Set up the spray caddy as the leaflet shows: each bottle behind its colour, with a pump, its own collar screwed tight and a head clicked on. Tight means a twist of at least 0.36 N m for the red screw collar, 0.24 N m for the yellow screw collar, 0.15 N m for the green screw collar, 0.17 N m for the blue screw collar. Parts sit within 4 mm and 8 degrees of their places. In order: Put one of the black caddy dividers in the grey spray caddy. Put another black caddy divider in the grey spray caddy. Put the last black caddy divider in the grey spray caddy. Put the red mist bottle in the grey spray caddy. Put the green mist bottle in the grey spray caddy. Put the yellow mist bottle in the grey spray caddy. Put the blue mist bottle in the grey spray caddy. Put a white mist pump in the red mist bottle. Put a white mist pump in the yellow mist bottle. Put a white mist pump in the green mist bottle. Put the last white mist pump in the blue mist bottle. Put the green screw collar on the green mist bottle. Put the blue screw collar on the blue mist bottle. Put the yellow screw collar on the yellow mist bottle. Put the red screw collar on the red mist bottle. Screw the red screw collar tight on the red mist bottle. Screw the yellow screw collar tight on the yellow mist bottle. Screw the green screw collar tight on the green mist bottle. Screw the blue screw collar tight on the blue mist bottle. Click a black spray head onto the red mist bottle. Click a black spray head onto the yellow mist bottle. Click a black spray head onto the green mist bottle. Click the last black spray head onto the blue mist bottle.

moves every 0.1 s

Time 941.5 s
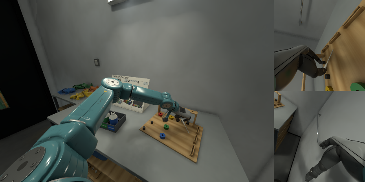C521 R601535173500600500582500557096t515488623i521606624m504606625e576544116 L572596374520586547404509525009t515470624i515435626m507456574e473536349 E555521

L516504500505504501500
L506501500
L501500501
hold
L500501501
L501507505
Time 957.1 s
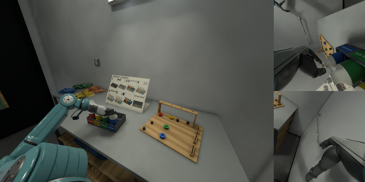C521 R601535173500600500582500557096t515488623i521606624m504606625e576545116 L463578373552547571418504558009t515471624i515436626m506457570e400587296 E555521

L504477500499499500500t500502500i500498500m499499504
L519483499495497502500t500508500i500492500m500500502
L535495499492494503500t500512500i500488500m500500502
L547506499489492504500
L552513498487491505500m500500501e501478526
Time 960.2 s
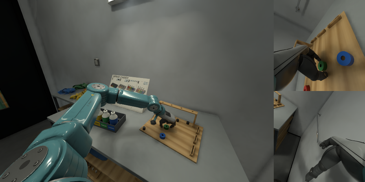C521 R601535173500600500582500557096t515488623i521606624m504606625e576545116 L548607372502595531400500505028t515483624i515423626m506457574e455542351 E555521

hold
Lt500495500i500505500
L500501500500500500500t500496500i500506500
Lt500496500i500506500
Li500507500
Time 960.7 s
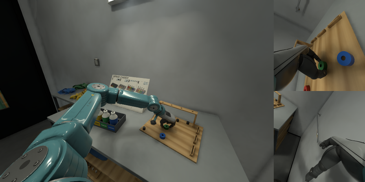C521 R601535173500600500582500557096t515488623i521606624m504606625e576545116 L548607372502595531400500505018t515476624i515429626m506457574e455542351 E555521

Lt500496500i500507500
Lt500495500i500508499
Lt500499500i500504499
L499495500t500495499i501508498m500500499
L499483501t501490497i502512497m500500497
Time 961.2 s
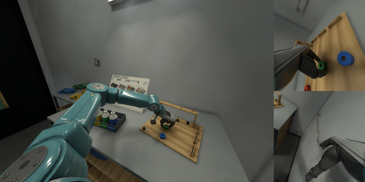C521 R601535173500600500582500557096t515488623i521606624m504606625e576545116 L548605372502595531400500505015t515475625i515433626m506457573e454542350 E555521

L496472501t501489497
L488468500t501493498i501507498m500500497
L475470501t500495499i500505499m500500497
L462475502t500494499i501506499m500500497
L454478503t500492498i501507498m500500497
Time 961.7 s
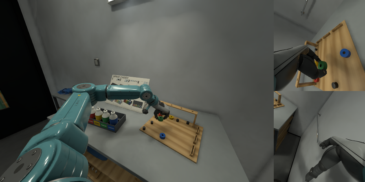C521 R601535173500600500582500557096t515488623i521606624m504606625e576545116 L535590373502595531400501505015t515475624i515433626m506457569e442541348 E555521

L451479503t500491498i501509498m500500497
L450481503t500490498i501510497m500500497
L450482503t501489498i502511497m500500497
L451481503t501488497i502512497
L451481503m500499498e473522480
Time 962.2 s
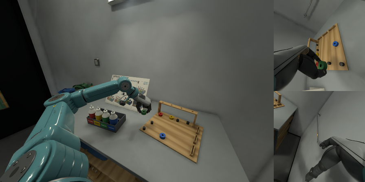C521 R601535173500600500582500557096t515488623i521606624m504606625e576545116 L511580374503595531400501505014t515474624i515433625m506457565e421550339 E555521

L450482503
L450482503
L450482503
L450481503
L450481504e492514489
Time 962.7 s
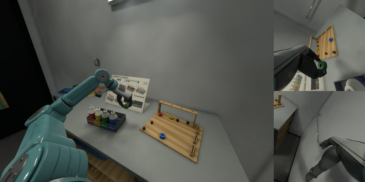C521 R601535173500600500582500557096t515488623i521606624m504606625e576544116 L481569376502595531400501505014t515474624i515433625m506456563e410560329 E555521

L450481504
L450481503
L450481503e492498492
L454490503e491499490
L459507503e487504483
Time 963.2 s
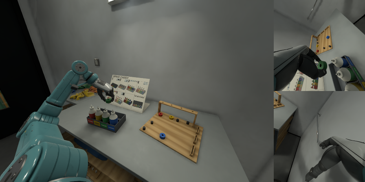C521 R601535173500600500582500557096t515488623i521606624m504606625e576545116 L456562377503595531400501505014t515474624i515433625m506456563e406564324 E555521

L471519503e486504481
L486524501t501492498i501509498m500499499e490507484
L497520500t500495499i500506499m500499500
L501510500m500500501
Li501506499m500501502
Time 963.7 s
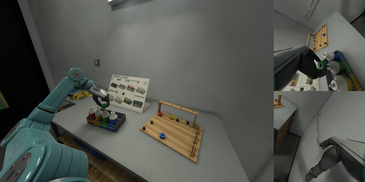C521 R601535173500600500582500557096t515488623i521606624m504606625e576544116 L450571378502595531400500505015t515474624i515433626m506455564e401567317 E555521

Lt500495499m500501502
hold
L500503501
L501507501501500499500
L501511501
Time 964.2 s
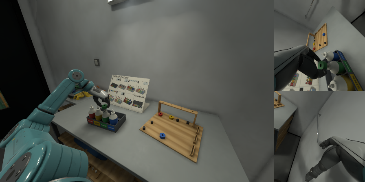C521 R601535173500600500582500557096t515488623i521606624m504606625e576544116 L450573378503595532400501505015t515475624i515433626m506456565e401567316 E555521

L500512501
L500511500
L500510500
L500509500
L500508500
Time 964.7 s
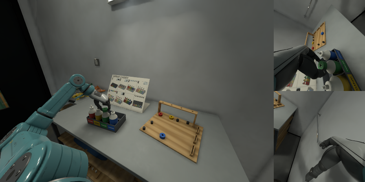C521 R601535173500600500582500557096t515488623i521606624m504606625e576544116 L450578378503595532400501505015t515475624i515433626m506456565e400569314 E555521

L500506500
L500503500
hold
Lt501494499i501507498
Lt500495499i500506498
Lt500497500i500503500
Lt500499500i500500501
Lt500501500i500499500
Lt500502500i500498500
Lt500503500
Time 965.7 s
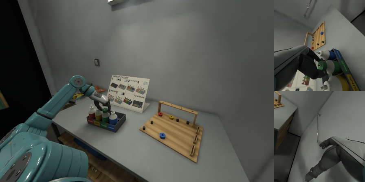C521 R601535173500600500582500557096t515488623i521606624m504606625e576544116 L450579378503595532400501505017t515476624i515431626m506456565e400570313 E555521

Lt500503500i500497500
Lt500507500i500492500m500500502
Lt500505500m500500506
Lm500501507
Li500499499m500500506
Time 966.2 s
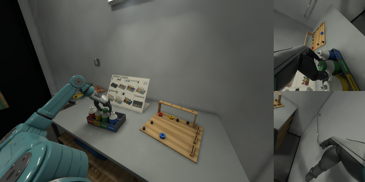C521 R601535173500600500582500557096t515488623i521606624m504606625e576544116 L450580378503595532400501505027t515482624i515423626m506456569e400570313 E555521

Lt500501500m500500504
hold
L500494498
L499483494
L499474491e503496507
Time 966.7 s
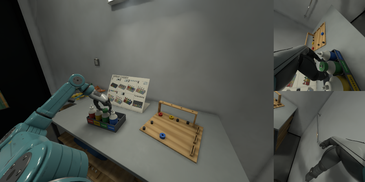C521 R601535173500600500582500557096t515488623i521606624m504606625e576544116 L450576377503595532400501505028t515483624i515423625m506456574e400569314 E555521

L499469489
L505471489
L516478488498499500500
L529490489497498500500
L540504490496497500500
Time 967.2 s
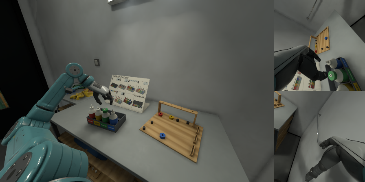C521 R601535173500600500582500557096t515488623i521606624m504606625e576544116 L457564371502595530400501503028t515483624i515423625m506456574e402565318 E555521

L547511491495496500500
L550510491495496499500e510492515
L551508491495496499500e514491519
L552506490495496499500
L552505490495496499500
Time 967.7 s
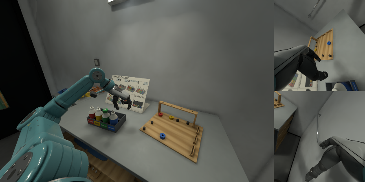C521 R601535173500600500582500557096t515488623i521606624m504606625e576545116 L484569365500598521400501496028t515483624i515423625m506456574e408559327 E555521

L551505491495496499500
L551505491495496499500
L552505491495496499500
L551507491495496498500
L550513491495496498500
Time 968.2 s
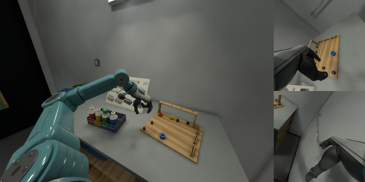C521 R601536173500600500582500557096t515488623i521606624m504606625e576545116 L511572360499599511401501488028t515483624i515423625m506456574e422548339 E555521

L547520492495496499500
L543527493495496499500
L539533494496496499500
L535537495496496499500
L526537496496497499500
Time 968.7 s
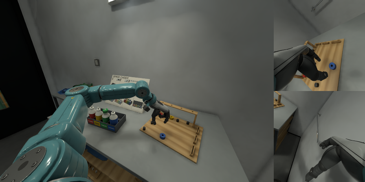C521 R601536173500600500582500557096t515488623i521606624m504606625e576545116 L534587355499600502402500481028t515483624i515423625m506456574e438544347 E555521

L513532499
L504522500
hold
L500502500
hold
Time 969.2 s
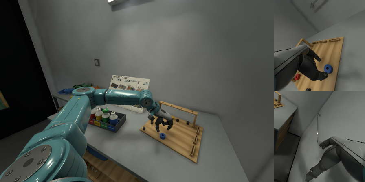C521 R601536173500600500582500557096t515488623i521606624m504606625e576545116 L537597354500600500402500479028t515483624i515423625m506456574e441546348 E555521

hold
L500508500
L501516500501499500500
L500520500
L500519500500500500500
